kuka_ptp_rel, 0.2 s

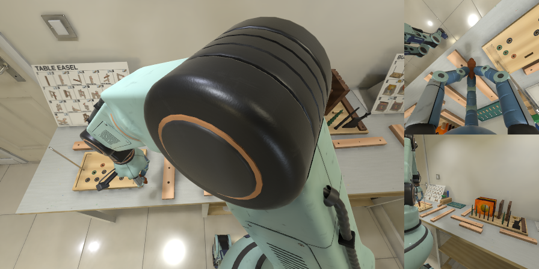R joints -60 30 103 -7 44 37, 237 432 171, -1 0 -100, 89 46 -1, 7, tips 0 -13 147, 12 6 147, -8 4 146. Torso joints 302. Base. Camera 40 213 742, 54 3 -84, 5 -100 0

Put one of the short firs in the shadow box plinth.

PTP_REL {A1 -2.00, A2 5.07, A3 -8.45, A4 0.86, A5 3.23, A6 2.99}
GRIP(0.0)
